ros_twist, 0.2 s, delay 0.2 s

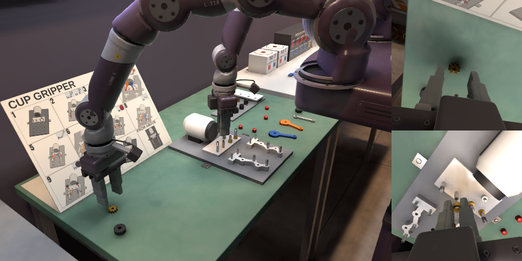R 373 84 82, 0 0 -100, 77 -64 0, 13. L 452 466 49, 0 0 -100, 10 -99 0, 39. Base. Camera -127 858 571, 54 -69 -47, -79 -61 -2

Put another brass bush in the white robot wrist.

right_twist: {linear: {x: 0.000, y: 0.000, z: 0.000}, angular: {x: 0.00, y: 0.00, z: 0.00}}
right_gripper: {position: 0.000}
left_twist: {linear: {x: 0.000, y: 0.000, z: 0.000}, angular: {x: 0.00, y: 0.00, z: 0.00}}
left_gripper: {position: 0.039}
cmd_vel: {linear: {x: 0.000, y: 0.000}, angular: {z: 0.00}}
